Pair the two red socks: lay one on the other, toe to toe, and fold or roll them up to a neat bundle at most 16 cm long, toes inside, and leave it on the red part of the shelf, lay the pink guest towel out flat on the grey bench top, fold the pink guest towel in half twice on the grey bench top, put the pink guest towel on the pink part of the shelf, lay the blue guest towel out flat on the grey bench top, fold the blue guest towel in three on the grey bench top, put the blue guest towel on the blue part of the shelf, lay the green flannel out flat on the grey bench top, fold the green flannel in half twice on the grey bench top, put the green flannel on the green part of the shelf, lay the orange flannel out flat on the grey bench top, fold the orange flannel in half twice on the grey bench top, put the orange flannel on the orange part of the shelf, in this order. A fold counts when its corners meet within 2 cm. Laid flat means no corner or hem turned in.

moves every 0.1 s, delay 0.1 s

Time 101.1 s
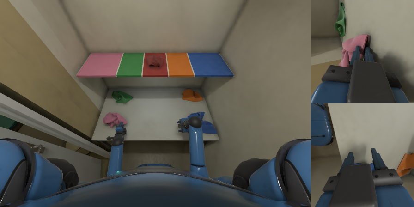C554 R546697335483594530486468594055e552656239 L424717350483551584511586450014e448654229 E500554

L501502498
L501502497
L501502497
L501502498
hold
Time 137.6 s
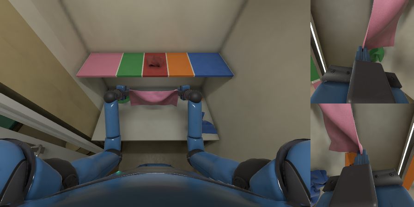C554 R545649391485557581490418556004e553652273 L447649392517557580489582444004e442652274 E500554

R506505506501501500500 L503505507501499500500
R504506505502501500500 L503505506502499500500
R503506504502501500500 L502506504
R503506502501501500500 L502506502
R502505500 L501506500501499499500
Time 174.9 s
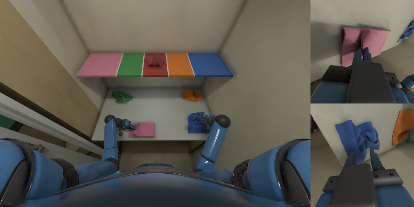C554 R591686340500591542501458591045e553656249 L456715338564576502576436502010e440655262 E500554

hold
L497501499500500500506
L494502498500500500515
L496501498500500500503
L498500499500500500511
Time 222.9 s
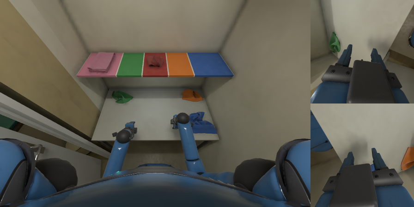C554 R538696341496596529511472595056e552656247 L457688332501581559499559419060e438652221 E500554

R522500500498516503500
R524500500498517503504
R525500501497517503500
R526500501497517503505
R526500501497517503500
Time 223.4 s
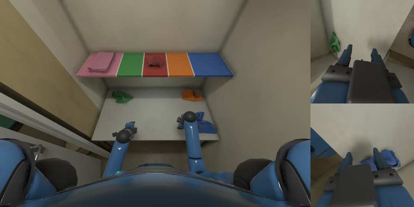C554 R551696341498597525542478588070e552656248 L457688332501581559499559419060e438652221 E500554

R525500500497516503505
R525499500497516503500
R525499500498517503505
R525500500498517502500
R525500500497517502505
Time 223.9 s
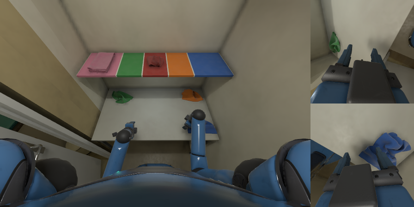C554 R565696341500598521568485571080e553656252 L457688332501581559499559419060e438652221 E500554

R525499500497517503500
R525500500497517503500
R527501500497517502500
R529503499496516502500
R531506498496516502500
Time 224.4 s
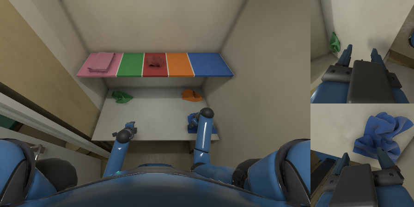C554 R580697341500599515588493547085e556655258 L457688332501581559499559419060e438652221 E500554

R532509499496517501500
R531512499496517501500
R528513499496517501500
R524513500497517501500
R520513500497516501500
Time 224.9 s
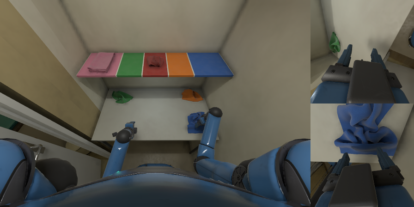C554 R596703340500600507599499516085e561654265 L457688332501581559499559419060e438652221 E500554

R514513500497514501500
R508512500497512501500
R503512500498507501500
R501514500498502500500
R500515500
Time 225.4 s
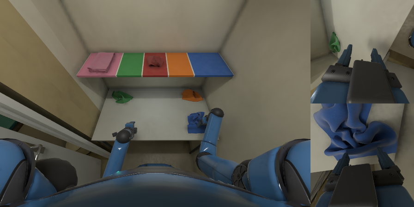C554 R600711340499600502600501499085e563653268 L457688332501581559499559419060e438652221 E500554

R500515501
R500514500499500500500
R500513500
R500511499499500500500
R500508499
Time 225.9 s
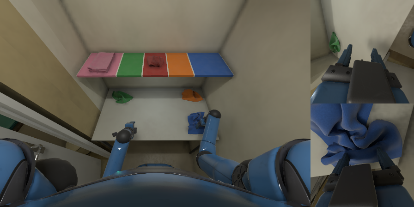C554 R600718341499600501600501499085e564653270 L457688332501581559499559419060e438652221 E500554

R500505500
hold
hold
R497503499 L498501498
R492503500 L495503496
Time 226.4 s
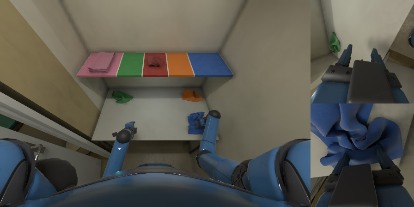C554 R600718341499600501600501499085e564653270 L456688332501581559499559419060e438652220 E500554

R486503499 L493504494
R482503499 L491505492
R479503499 L491505491
R476503499 L492505491
R473503499 L494505492
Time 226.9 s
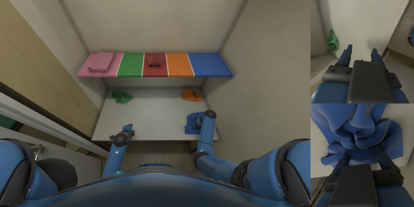C554 R590718341499600501600501499085e561654267 L452691327501581559499559419060e439650214 E500554

R472504499 L496504493
R470504499 L498504494
R467503499 L498504493
R466502500 L497504493
R465503500 L497503494
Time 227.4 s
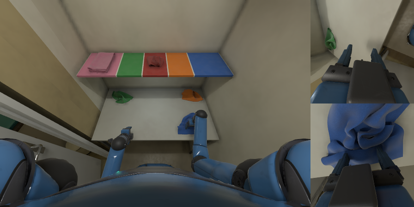C554 R574718341499600501600501499085e556655264 L450693323501581559499559419060e439648210 E500554

R464503499 L498504494
R462502498 L499504494
R461503498 L499503494
R461503498 L498503494
R462503497 L498503495
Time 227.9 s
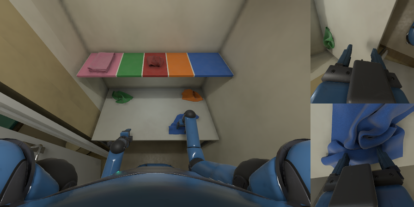C554 R554718341499600501600501499085e552655261 L449695320501581559499559419060e439646206 E500554

R462503496 L499503496
R463503496 L500502496
R463504497 L499502496
R464504497 L499501497
R465503497 L500501498
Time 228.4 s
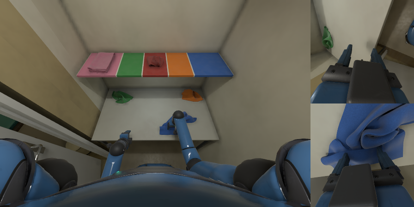C554 R534719340499600501600501499085e549655261 L449696317501581559499559419060e439645204 E500554

R467503497 L500501499
R468504497
R468504495 L499500500
R467503492
R468503489 L500500500
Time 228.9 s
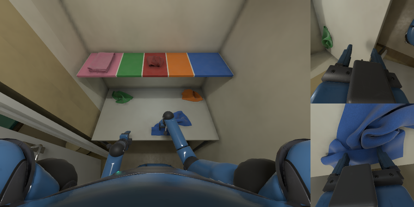C554 R517719338499600501600501499085e546655263 L448697317501581559499559419060e439645203 E500554

R469503487
R472503485
R475503483
R482503483
R488503483
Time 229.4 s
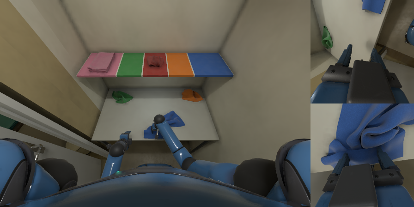C554 R503719331499600501600501499085e544655261 L449697317501581559499559419060e439644203 E500554

R492503483
R494503482
R496503482
R497502483
R499502485
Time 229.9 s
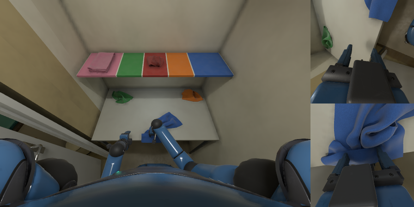C554 R500719323499600501600501499085e546656256 L449697317501581559499559419060e439644203 E500554

R500502489
R501502494
hold
R501502498499499499500
hold
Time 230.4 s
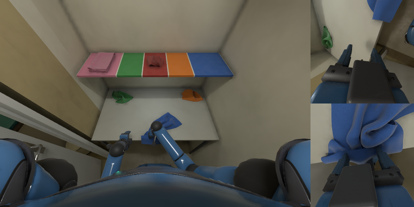C554 R500718320499600501600501499085e547656255 L449697317501581559499559419060e439644203 E500554

hold
R500498498 L500500509501500500504
R500493498 L501500518503500500511
R500487499 L503500527505500500500
R500482499 L505501531505500500516
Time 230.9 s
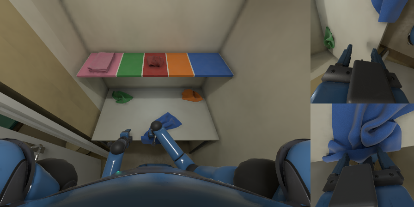C554 R500715320500600500600500499085e547656254 L449697324501578562499562422063e440647208 E500554

R500482500501497500500 L507500529506500500500
R501483500502494499500 L510499523506500500500
R503484501504490498500 L514499516506500500500
R506486503506486498500 L518499513505500500504
R509487505506484498500 L521499511505500500500
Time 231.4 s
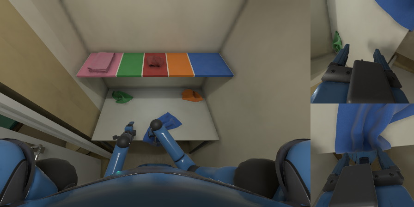C554 R501706320501600506599498514085e548656252 L456697336501572570499570428080e437651217 E500554

R512486507507484498500 L523499511505500500500
R514488508507484498500 L524499510504500499500
R514490508507485497500 L523500508504500499504
R513492508506485497500 L521500506505500500500
R513493509506484498500 L517499505504501500500
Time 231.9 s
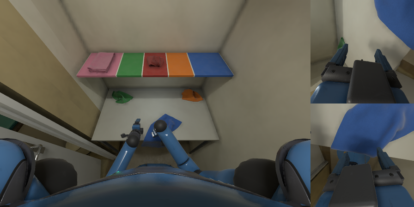C554 R508700324502598519590490542085e551656248 L468697340501565576500576435084e433652224 E500554

R512495509507485497500 L511499503503501500500
R511496507508486495500 L505500501503500500500
R510497507508487494500
R509498507509488493500 L500500499501500500504
R509498507509488492500
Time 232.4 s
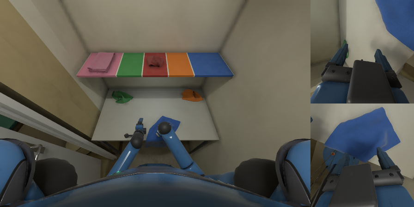C554 R514698329504594534574475562085e555656243 L471696341501562579500579438084e432653225 E500554

R509497506509488491500
R509497507509488492500
R508498508509488492500
R508499507509488492500
R507499507509488492500
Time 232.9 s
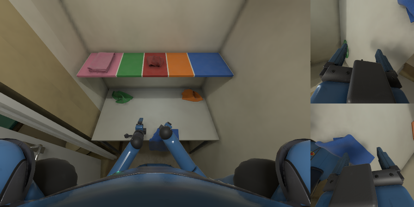C554 R519697332508586550553454571085e558656237 L471696341501562579499579438088e432653225 E500554

R507499507509488492500
R507499508509488492500 L500500500500500500503
R508499508509488492500
R508498508510488492500
R508499507510488492500
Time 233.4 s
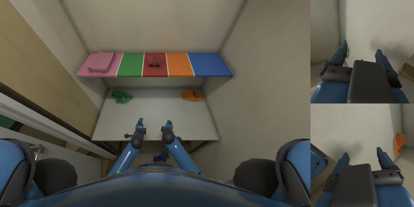C554 R523696337507575566527435571085e562654231 L471696341501562579499579438091e432653225 E500554

R507499507509488492500 L500500500500500500494
R507500507508488492500
R506500507508489493500
R505500505506492495500 L500500500500500500504
R503499504505495496500 L500500500500500500514
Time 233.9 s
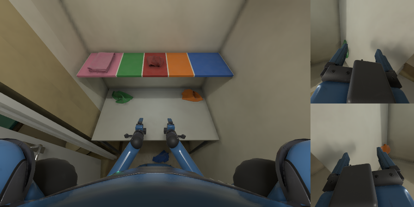C554 R526696340502564577504423564085e564653225 L471697341501562579499579438085e432653225 E500554

R501499503503497498500
hold
L500499500500500500491
R500500499
hold
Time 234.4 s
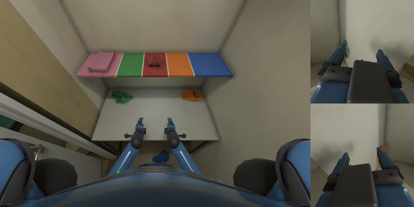C554 R527696341501562579501421562085e564653225 L471696341501562579499579438089e432653225 E500554

hold
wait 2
B497500500
B487500500
B473500500
B460500500
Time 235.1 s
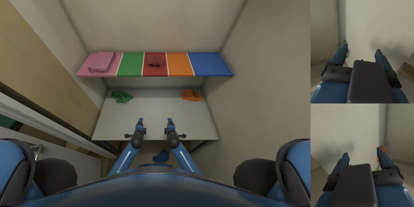C555 R527697340501562578501422562085e564653220 L471697340501562578499578438085e432653221 E500554

B450500500
B443500500
B440500500
B441500500
B445500500
